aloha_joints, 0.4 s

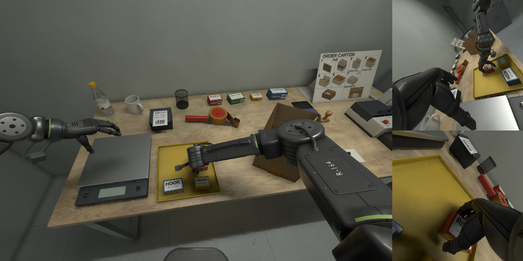R joints 73 14 -114 92 38 -65 87, 478 3 906, -11 -13 -98, 97 19 -14, 65, tips 12 0 104, 17 79 105, 3 78 105, -11 78 102, -23 79 90. L joints -12 81 9 116 113 -48 -44, 439 302 1131, 15 -21 -97, -56 79 -26, 81, tips 13 10 103, 18 -89 104, 3 -90 105, -10 -90 102, -23 -88 86. Torso joints 871. Base. Head 0 49. Camera 132 2 1539, 66 0 -75, 0 -100 0
[-0.215, 1.410, 0.149, 2.021, 1.977, -0.830, -0.766, 1.00, 0.013, 0.010, 0.103, 0.018, -0.089, 0.104, 0.003, -0.090, 0.105, -0.010, -0.090, 0.102, -0.023, -0.088, 0.086, 1.280, 0.250, -1.988, 1.609, 0.656, -1.133, 1.524, 0.81, 0.012, 0.000, 0.104, 0.017, 0.079, 0.105, 0.003, 0.078, 0.105, -0.011, 0.078, 0.102, -0.023, 0.079, 0.090, 0.871, 0.000, 0.000, 0.000, 0.000, 0.849]

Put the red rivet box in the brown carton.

[-0.215, 1.411, 0.148, 2.021, 1.977, -0.830, -0.766, 1.00, 0.013, 0.010, 0.103, 0.018, -0.089, 0.105, 0.004, -0.090, 0.105, -0.010, -0.090, 0.103, -0.024, -0.088, 0.086, 1.280, 0.252, -1.988, 1.610, 0.656, -1.133, 1.524, 0.69, 0.012, 0.005, 0.104, 0.017, 0.073, 0.105, 0.003, 0.073, 0.105, -0.011, 0.074, 0.102, -0.023, 0.075, 0.092, 0.871, 0.000, 0.000, 0.000, -0.002, 0.849]
